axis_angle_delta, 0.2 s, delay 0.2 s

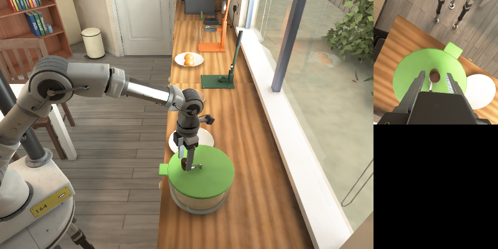R 317 480 1104, -3 -6 -100, -95 32 1, 48. Camera 731 73 1786, -53 53 -66, 71 70 0

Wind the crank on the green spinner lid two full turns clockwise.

position: 0.2 -0.1 0.6; rotation: 0.01 0.07 1.00 33.0
